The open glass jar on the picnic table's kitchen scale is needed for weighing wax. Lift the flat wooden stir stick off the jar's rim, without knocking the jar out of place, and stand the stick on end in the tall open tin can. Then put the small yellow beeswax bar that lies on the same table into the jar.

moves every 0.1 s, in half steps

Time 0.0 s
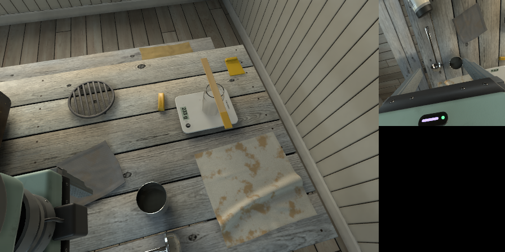C562 R464597251501600499476501597110e455514304

hold
R505502503500498500500
R513504505500496500500
R524506510500494500500
R530506516500492500500
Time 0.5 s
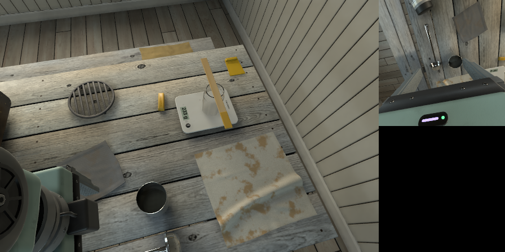C562 R467598252501600499473501596110e456514305

R540510523500488500500
R548514529499484502500
R557518538499482502500
R564520547499480502500
R564522551499476502500
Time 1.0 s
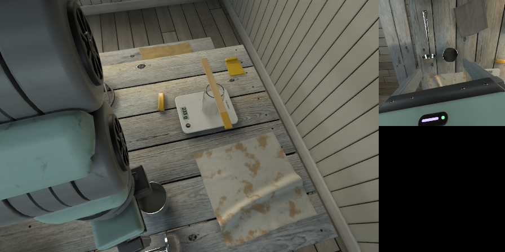C562 R482603262500600499458501591110e465518313

R563524557498474504495
R560526558498474504500
R559528560498474504491
R555526558495474504500
R555524563495474504488
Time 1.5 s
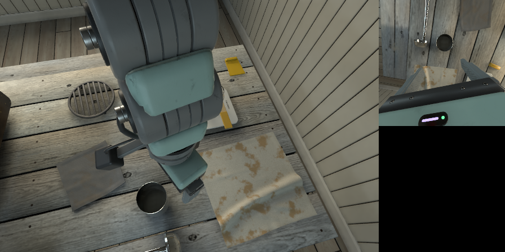C562 R497610278497600496437501578097e476523327

R553524563495474504500
R548526563495474506496e536514566
R546528567495472506500
R545526570495472506495
R532522560493478505500
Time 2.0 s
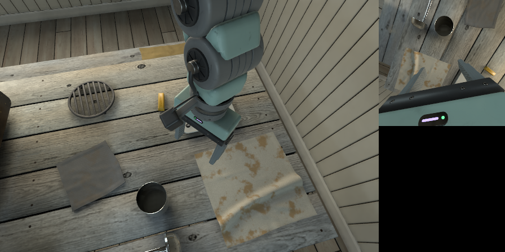C562 R510617296493599490419501559087e485527345

R523516546494484503500
R517510533496488503500e517490536
R519508532496488503500
R523510539495486502496
R521518551493482505500
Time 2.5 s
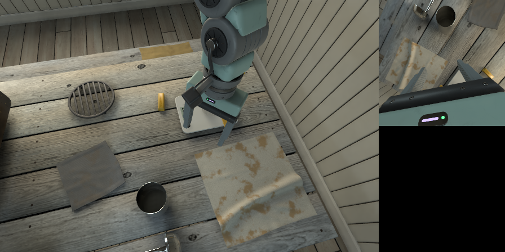C562 R515620307492598484413501548083e490526357

R530518563491478504495
R529522574490476506500e537432537
R534522583489472503496e530444538
R533520585487470502500e519470550
R526520581487472502495e514494559
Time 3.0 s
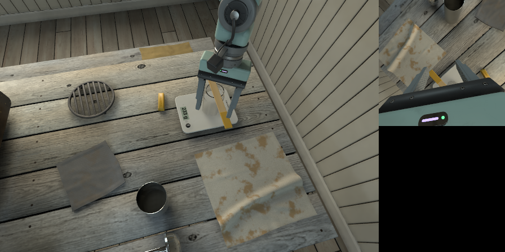C562 R522626327493596472404501526070e497516370

R520520574487476502500e511502562
R515522575487476504495e510510568
R513524579485476503500e507512573
R510522580484478501496e502516580
R507522582484478501500e495520588
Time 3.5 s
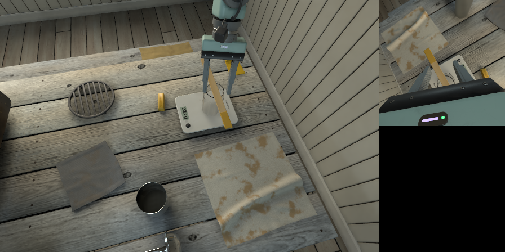C562 R526632348499590457400501504060e499519390

R503520581484478501495e490526594
R502518580482480500500e484530600
R497516580480482499500e478534608
R495516583480482499500
R493516582480482499500
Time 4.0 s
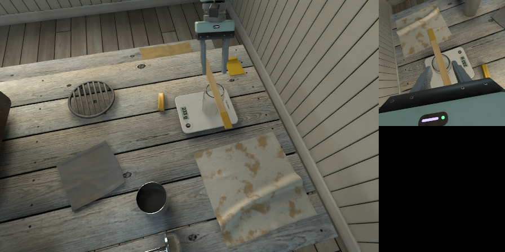C562 R526637370509582443401501486055e495528417

R490512571481486497500
R490508562481488497500
R490506549484492496500
R490506540488494498500
R494504533492494498500
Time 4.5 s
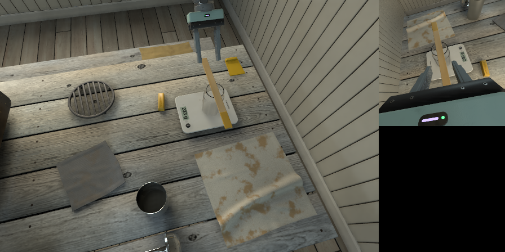C562 R523639384516573433403501477055e487537439

R499504524494496499500
R498502512496498500500
R499500502
hold
hold
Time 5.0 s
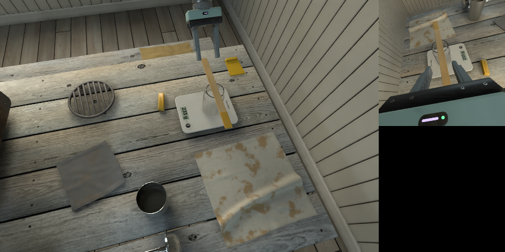C562 R523640386517571432403500476055e485539444

R500504496
R499510493500500500497
R500518491
R501522489
R501528485e491532495
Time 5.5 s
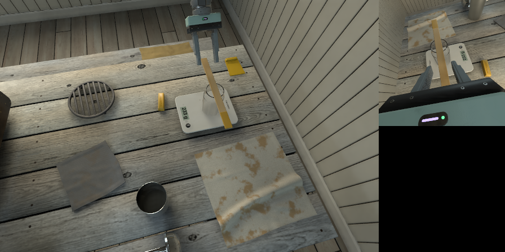C562 R523644384517571431403500476052e486542443

R502532483501500498497e489538494
R505534482
R506532480500498500497
R505530482
R503526486
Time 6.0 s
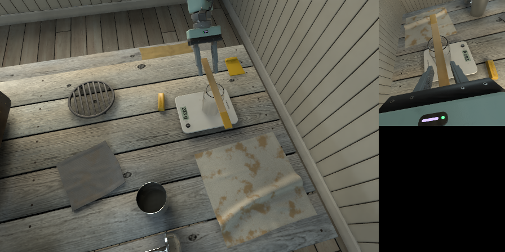C562 R524653379517571431403500476046e485552440

R502520488
R502514492
hold
R501500498503500499497
hold
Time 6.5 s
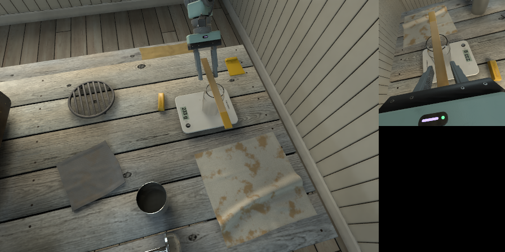C562 R524655377518571432403501475046e486555438

R500500500
R500500500498500499492
R500500500
R500500500500500500492
R500500500500500500492
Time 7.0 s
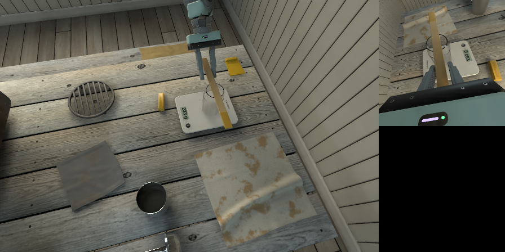C562 R524655377518571432403501475034e485555438

R500500500500500500492
R500500500500500500492
R500498500500500500492
R500500500
hold
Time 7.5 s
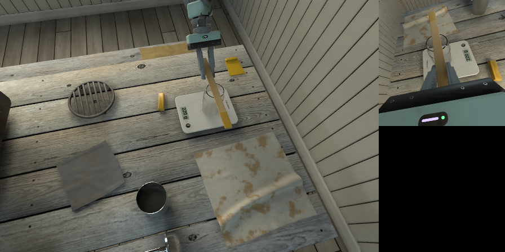C562 R524655378518571432403501475024e485555438

R501500498500502500492
hold
R500500500500500500500
R499500502
R500498500
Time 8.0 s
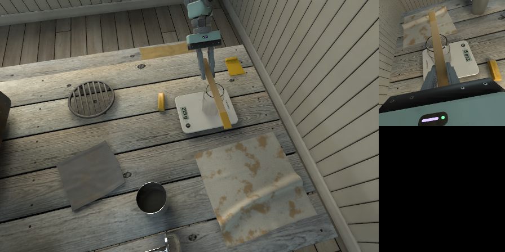C562 R524655377518571432403501476024e486555438

R503490499
R503484499
R503474499500502500500
R505466496502504501500
R510458489504506502500
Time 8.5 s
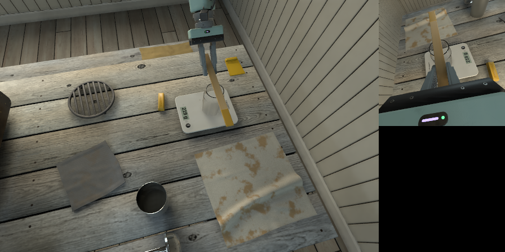C562 R525648377517572433403501477024e487549438

R515452483505510503500
R524446476510514503500
R528444467514518503500
R532448465519520503500
R533452463521520502500
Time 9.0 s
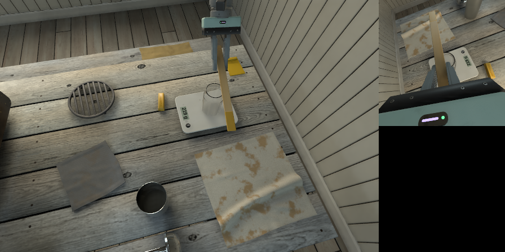C562 R532634370506580441400501492024e497531425

R531452458520520501500e543436421
R526454455520522501500e531448428
R521458455521522499500e524454427
R521462455522520498500e521460425
R521464455522518498500e516462425
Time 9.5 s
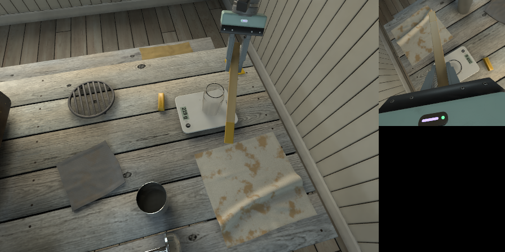C562 R539623358496590458401501511024e506517404

R516466452522518498500e512468425
R511466449520520497500e509472426
R510464446521520495500e501478428
R506464445521520495500e496490435
R501468446521518495500e492498437
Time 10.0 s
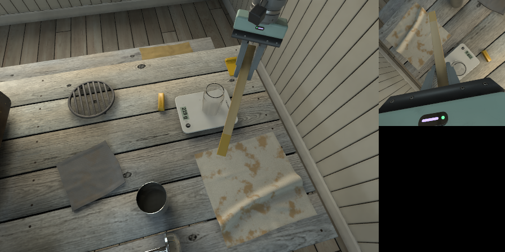C562 R542613344494597477404501529024e507510384

R499470445519518494500e491496435
R496470442520520492500e485494429
R492472442520520492500e484498426
R486474441520518492500e481486420
R486472441519518490500e475482417
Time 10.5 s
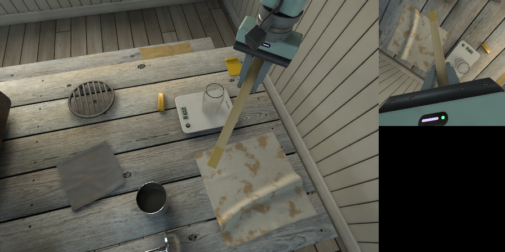C562 R540605328499600496411501545024e503508365

R478474439521518490500e471498422
R476472438520518488500e464496418
R474476437518518487500
R467480438520518488500e456490419
R469474439518518487500e455504427
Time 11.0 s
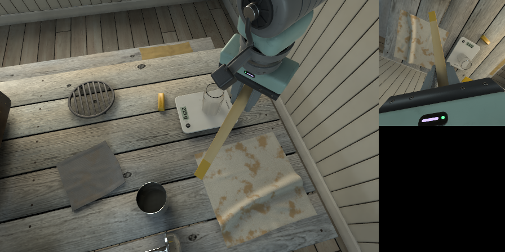C562 R533597312512599513420502560024e493505344

R462482442517518489500e453506430
R458488447515518488500
R456484446516516486500
R452484448516516486500
R450488449515516485500
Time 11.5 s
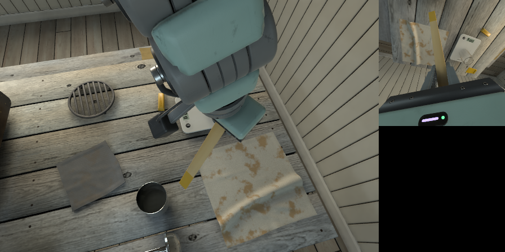C562 R521593297526594524431501572024e479504325

R450490454515516485500
R447492454515516485500
R444494455513516484500
R438498459512516486500
R436500462512516486500
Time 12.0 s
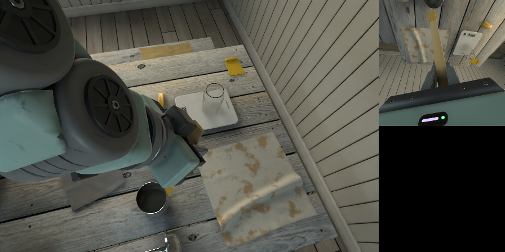C562 R506592285543586529443501582024e461504311

R441502470509514487500
R446504474508512488500
R456508481506510489500
R463510485504508493500
R475510492503506495500
